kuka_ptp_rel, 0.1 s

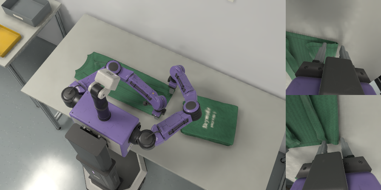R joints 101 32 62 82 -49 -87 -22, 556 -175 832, -7 0 -100, 100 3 -7, 46. L joints 92 -14 77 84 -63 -92 39, 340 -180 832, 7 0 -100, -100 -4 -7, 46. Torso joints 698. Base. Camera -360 -466 2582, 39 23 -89, 51 -86 1

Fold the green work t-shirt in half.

R: PTP_REL {A1 -0.32, A2 -0.12, A3 -0.16, A4 -0.09, A5 -0.34, A6 0.50, A7 -0.14}
L: PTP_REL {A1 -0.27, A2 -0.19, A3 -0.37, A4 -0.29, A5 -0.34, A6 0.41, A7 -0.20}
